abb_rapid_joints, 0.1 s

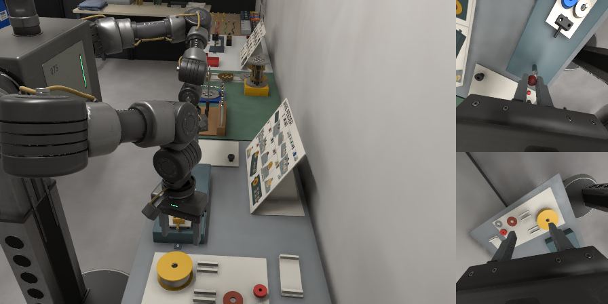R joints 112 41 -119 113 -70 10 -96, 485 -300 1114, 0 0 -100, -97 24 0, 66. L joints 96 31 -115 123 -69 -8 110, 421 214 1019, 0 0 -100, -94 -35 0, 17. Torso joints 885. Camera 613 -855 1705, -5 84 -54, 100 8 4
T_ROB_R: MoveAbsJ [112.2,40.7,-119.5,113.4,-70.2,9.7,-95.8], vmax, fine, tool0;
T_ROB_R: g_MoveTo 66.3;
T_ROB_L: MoveAbsJ [96.1,30.6,-115.3,123.0,-68.5,-7.5,110.1], vmax, fine, tool0;
T_ROB_L: g_MoveTo 16.9;
Set_torso [884.7];

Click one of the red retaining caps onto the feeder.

T_ROB_R: MoveAbsJ [112.1,40.7,-119.5,113.4,-70.2,9.6,-95.8], vmax, fine, tool0;
T_ROB_L: MoveAbsJ [95.1,23.0,-113.1,120.3,-69.3,-6.3,115.5], vmax, fine, tool0;
T_ROB_L: g_MoveTo 0.4;
